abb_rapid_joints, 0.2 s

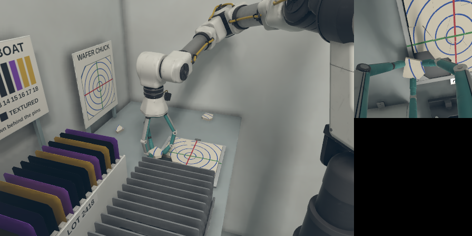R joints 14 81 -40 132 64 -77 -59, 363 -387 845, 0 0 -100, -31 95 0, 40, tips 0 -25 199, 25 14 199, -22 13 199. Torso joints 418. Base. Camera 458 304 1337, -21 -86 -47, -97 23 1
MoveAbsJ [13.7,80.8,-40.4,132.1,64.2,-76.9,-58.6], vmax, fine, tool0;
g_MoveTo 39.9;
Set_thumb [0.0,-25.4,198.9];
Set_index [24.6,14.2,199.1];
Set_middle [-21.7,12.7,199.1];
Set_torso [417.7];
Set_base [0.0,0.0,0.0];

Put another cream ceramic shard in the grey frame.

MoveAbsJ [13.2,81.0,-42.1,133.2,62.9,-76.0,-75.0], vmax, fine, tool0;
g_MoveTo 25.2;
Set_thumb [0.0,-12.7,195.6];
Set_index [6.6,2.2,193.1];
Set_middle [-5.7,3.7,194.1];
Set_base [-0.1,-0.1,0.0];
